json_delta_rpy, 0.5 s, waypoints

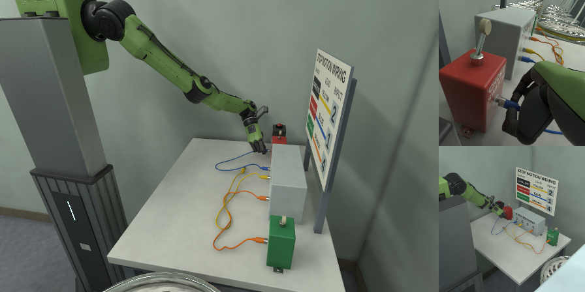R 271 -650 898, -3 -42 -91, -99 -8 7, 1, tips 18 35 105, 19 57 107, 6 45 63, -10 43 56. Base. Camera -676 -713 1406, 86 25 -45, 26 -96 -2

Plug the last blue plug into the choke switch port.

{"arm": {"position": {"x": 1.6, "y": -5.8, "z": 0.0}, "rotation": {"roll": 0.1, "pitch": -0.6, "yaw": 0.0}, "grip": 0.00, "thumb": {"thumb_x": 1.0, "thumb_y": 8.5, "thumb_z": -4.0}, "index": {"index_x": 1.4, "index_y": -8.3, "index_z": -4.2}, "middle": {"middle_x": 0.0, "middle_y": 0.0, "middle_z": -1.0}, "ring": {"ring_x": 0.0, "ring_y": 0.0, "ring_z": 0.5}}}
